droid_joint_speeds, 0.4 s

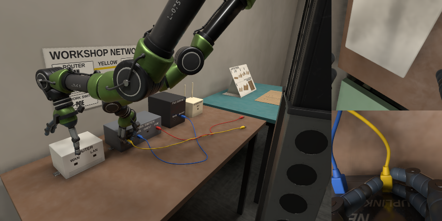R joints -32 31 38 -31 -101 -40, 524 -24 59, 4 -8 -100, 25 97 -7, 9, tips 0 -13 144, 12 13 146, -12 12 146. L joints 0 27 64 0 -111 0, 637 223 150, 34 0 -94, -94 0 -34, 126, tips 0 75 145, 12 -74 147, -12 -74 147. Torso joints 790. Base. Camera 6 640 514, 41 -84 -35, -90 -44 0

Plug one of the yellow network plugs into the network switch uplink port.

[0.01, 0.03, -0.06, 0.00, 0.03, 0.01, 1.00, 0.000, 0.000, 0.000, 0.000, 0.000, 0.000, 0.000, 0.000, 0.000, 0.00, 0.01, -0.01, 0.00, 0.00, 0.00, 0.00, 0.000, 0.000, 0.000, 0.000, 0.000, 0.000, 0.000, 0.000, 0.000, 0.000, 0.000, 0.000, 0.000]
